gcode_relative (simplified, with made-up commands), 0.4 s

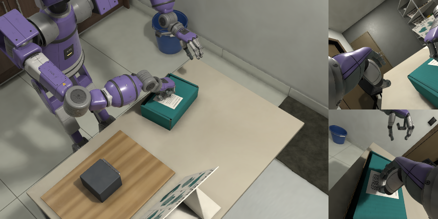R 417 195 890, 0 4 -100, 11 99 4, 27, tips 15 26 124, 24 68 125, 6 68 125, -10 40 66. L 419 406 976, 66 -10 -75, -74 12 -67, 52, tips 15 -13 124, 24 -80 125, 6 -80 125, -10 -40 66. Base. Camera 1214 -664 2246, -43 46 -78, 75 66 -3

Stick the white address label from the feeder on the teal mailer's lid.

T1 G91 G1 X-27.3 Y-3.3 Z9.3 A0.0 B0.0 C0.0 S28.1
T2 G91 G1 X0.0 Y0.0 Z0.0 A0.0 B0.0 C0.0 S51.9
